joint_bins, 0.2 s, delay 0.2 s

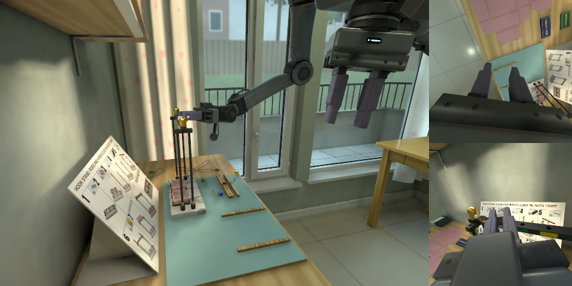R joints -13 5 12 81 -36 27 -6, 495 -242 341, 92 37 10, 37 -93 1, 13. L joints -17 -1 1 133 -3 -107 -123, 342 245 404, 16 0 -99, 81 -57 13, 34. Torso joints 770. Base. Camera 654 490 472, -33 -90 -30, -94 35 -2

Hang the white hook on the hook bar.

128 128 128 129 128 127 128 19 128 128 128 128 128 128 128 92 128 128 128 128
